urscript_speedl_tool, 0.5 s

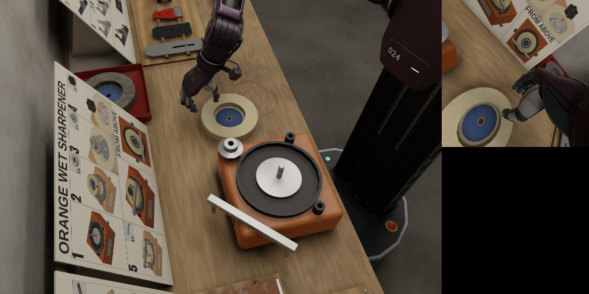R -26 742 641, 25 96 9, -92 27 -29, 44, tips 13 11 104, 17 67 106, 3 67 105, -11 68 102, -23 69 92. Base. Camera 1676, 2 82 57, 100 -2 0

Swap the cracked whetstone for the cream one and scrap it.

speedl(in_tool([0.006, 0.009, 0.044, 0.02, 0.00, -0.02]), a=5)
rq_move(116)
set_thumb([0.000, 0.000, 0.000])
set_index([0.000, 0.000, 0.000])
set_middle([0.000, 0.000, 0.000])
set_ring([0.000, 0.000, 0.000])
set_little([0.000, 0.000, 0.000])
set_base([0.000, 0.000, 0.000])
